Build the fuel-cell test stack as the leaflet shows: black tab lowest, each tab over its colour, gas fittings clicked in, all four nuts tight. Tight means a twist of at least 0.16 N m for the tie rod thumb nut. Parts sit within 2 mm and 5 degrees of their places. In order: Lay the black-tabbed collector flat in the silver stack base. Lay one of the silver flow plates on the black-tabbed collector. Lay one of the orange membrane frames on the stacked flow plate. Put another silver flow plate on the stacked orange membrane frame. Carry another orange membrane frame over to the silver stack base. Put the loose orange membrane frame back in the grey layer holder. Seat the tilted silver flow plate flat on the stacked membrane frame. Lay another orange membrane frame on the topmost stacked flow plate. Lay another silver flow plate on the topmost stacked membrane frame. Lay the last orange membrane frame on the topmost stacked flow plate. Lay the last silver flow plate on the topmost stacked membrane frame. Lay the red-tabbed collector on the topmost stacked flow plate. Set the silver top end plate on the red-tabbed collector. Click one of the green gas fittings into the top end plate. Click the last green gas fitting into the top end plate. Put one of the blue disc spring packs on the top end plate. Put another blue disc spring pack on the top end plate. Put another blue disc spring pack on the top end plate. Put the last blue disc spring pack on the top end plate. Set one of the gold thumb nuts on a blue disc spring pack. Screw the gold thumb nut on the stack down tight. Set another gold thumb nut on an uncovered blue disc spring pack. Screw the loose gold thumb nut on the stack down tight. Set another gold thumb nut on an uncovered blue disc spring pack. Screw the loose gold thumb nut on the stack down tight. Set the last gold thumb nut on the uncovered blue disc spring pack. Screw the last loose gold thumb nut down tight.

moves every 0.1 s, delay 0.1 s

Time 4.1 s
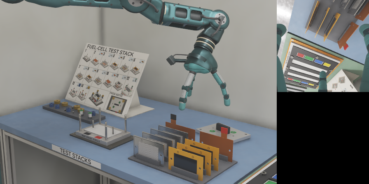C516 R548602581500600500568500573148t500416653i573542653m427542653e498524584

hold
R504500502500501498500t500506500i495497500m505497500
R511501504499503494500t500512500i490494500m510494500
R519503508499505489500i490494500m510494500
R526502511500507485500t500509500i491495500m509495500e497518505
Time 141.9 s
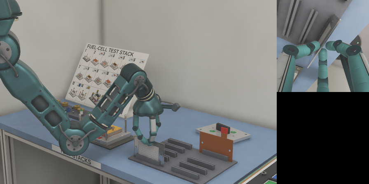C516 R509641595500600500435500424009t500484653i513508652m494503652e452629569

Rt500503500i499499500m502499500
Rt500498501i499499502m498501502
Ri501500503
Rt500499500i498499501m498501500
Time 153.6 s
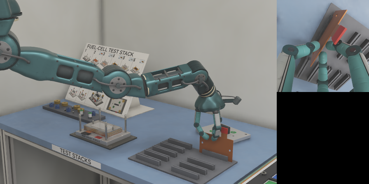C516 R563642608509599495436502423015t500484652i513508653m486508652e483587579

Rt500505500i495497500m504498500
Rt500505500i495497500m504498500
Rt500499500i495497500m504497500
Rt500502499i498499499m501499499
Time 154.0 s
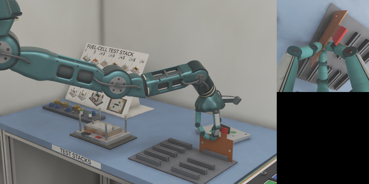C516 R563642608509599495436502423005t500489653i509505653m490506653e483587579

Rt500513493i485491490m514492491
Rt500524486i474485478m525486479
Rt500530480i467481468m532481470
R500497500i468482470m530483472
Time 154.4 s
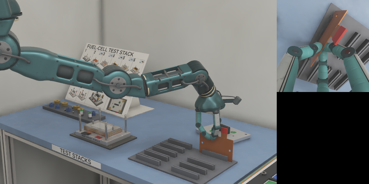C516 R563642608509599495436502423000t500490652i506503652m494504651e483587579

R500486500m530483472
R499475500500499498500i469482471
R493471503501496495500i469482470
R486473505501493492500
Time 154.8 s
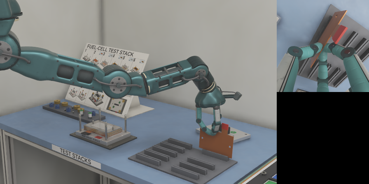C516 R563635608512599495437504423000t500491652i505503651m495503650e482591579

R479479508502491490500
R471488512503490488500
R466496514504490487500
R464500514505490486500
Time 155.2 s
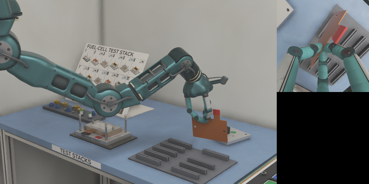C516 R555627612526597501448515416000t500491652i505503651m495503650e475604578

R464502514506492485500
R465503514507493485500
R466503514509494486500
R466502514510495486500
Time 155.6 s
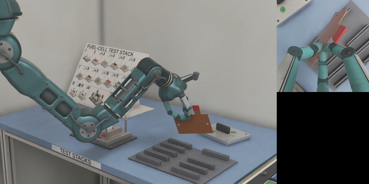C516 R540628618546588515464533413000t500491652i505503651m495503650e458623575

R466502513511497487500
R467502512513498488500
R468503512514499488500
R468503513515500489500
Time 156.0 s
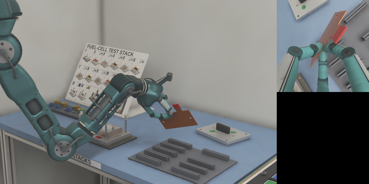C516 R523628624562570534479557421000t500491652i505503651m495503650e433638568

R468503513515500491500
R467502513516501492500
R466502514517502493500
R465502515517502493500
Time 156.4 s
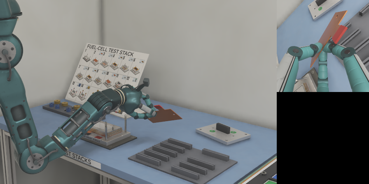C516 R511629630570554546486574434000t500491652i505503651m495503650e418642563

R462503516518502494500
R459503517518502496500
R459502517517501497500
R462500516514500499500
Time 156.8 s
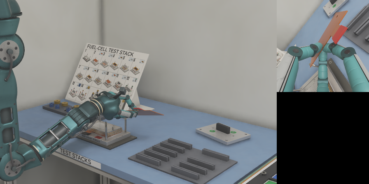C516 R494630637575535556490590457000t500491652i505503651m495503650e403643553

R464501516511499500500
R462501517510498501500
R460502518510497501500
R460503518509497502500
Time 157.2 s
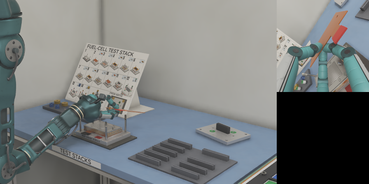C516 R477631643574524562490596474000t500491652i505503651m495503650e400643546

R461508516507496502500
R469519513504498502500
R479528510502500502500
R490526505
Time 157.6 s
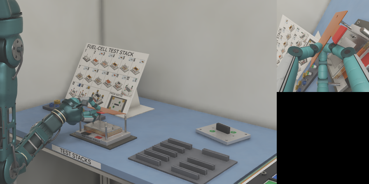C516 R460635650571520567488598484000t500491652i505503651m495503650e403643544

R497520502500499501500
R500510500
R500502499500500500500
R500500500
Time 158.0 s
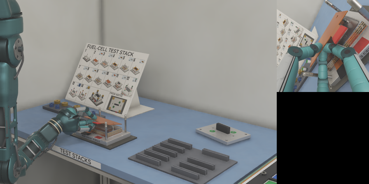C516 R457644651571521568486598484000t500491652i505503651m495503650e404643545

hold
hold
R500500500498501499500
R499502500497502498500
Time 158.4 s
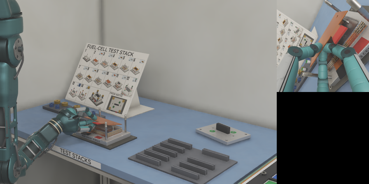C516 R457645652571521568486598484000t500491652i505503651m495503650e404643545

R499503500499502498500
R500504500
R500504500500500500500
R500502499499500501500
